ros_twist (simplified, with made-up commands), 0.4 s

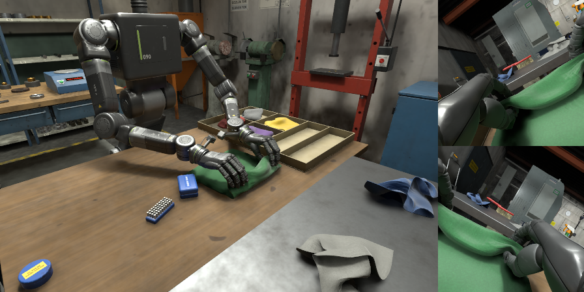R 612 -83 832, 67 17 -72, 73 0 68, 5, tips 19 43 121, 22 64 127, 3 61 126, -13 55 122, -27 56 109. L 613 77 831, 67 -17 -72, -73 0 -68, 4, tips 18 -43 122, 21 -62 127, 4 -61 127, -13 -54 123, -27 -53 109. Base. Camera 1051 -616 1272, -64 64 -42, 71 70 -2

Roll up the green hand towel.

right_twist: {linear: {x: -0.013, y: -0.001, z: 0.000}, angular: {x: 0.00, y: 0.00, z: 0.00}}
right_gripper: {position: 0.000}
right_thumb: {thumb_x: -0.001, thumb_y: -0.003, thumb_z: 0.003}
right_index: {index_x: 0.000, index_y: 0.000, index_z: 0.000}
right_middle: {middle_x: 0.000, middle_y: 0.000, middle_z: 0.000}
right_ring: {ring_x: 0.000, ring_y: 0.000, ring_z: 0.000}
right_little: {little_x: 0.000, little_y: 0.000, little_z: 0.000}
left_twist: {linear: {x: -0.014, y: 0.000, z: -0.001}, angular: {x: 0.00, y: 0.00, z: 0.00}}
left_gripper: {position: 0.000}
left_thumb: {thumb_x: 0.000, thumb_y: 0.000, thumb_z: 0.000}
left_index: {index_x: 0.000, index_y: 0.000, index_z: 0.000}
left_middle: {middle_x: 0.000, middle_y: 0.000, middle_z: 0.000}
left_ring: {ring_x: 0.000, ring_y: 0.000, ring_z: 0.000}
left_little: {little_x: 0.000, little_y: 0.000, little_z: 0.000}
cmd_vel: {linear: {x: 0.000, y: 0.000}, angular: {z: 0.000}}
